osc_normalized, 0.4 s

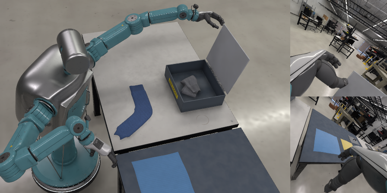R 466 -285 154, 0 0 -100, 100 -1 0, 93, tips 15 -7 124, 22 101 125, 4 101 125. L 710 677 313, 92 -27 -27, -26 -96 7, 47, tips 15 -16 124, 21 -78 125, 4 -79 125. Base. Camera 835 -911 1379, -21 63 -75, 92 38 6

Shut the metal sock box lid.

[0.000, 0.000, 0.000, 0.000, 0.000, 0.000, -0.94, 0.000, 0.000, 0.000, 0.000, 0.000, 0.000, 0.000, 0.000, 0.000, 0.101, -0.118, 0.005, 0.000, 0.000, 0.000, 0.01, 0.001, 0.008, 0.000, 0.000, 0.000, 0.000, 0.000, 0.000, 0.000, 0.000, 0.000, 0.000]
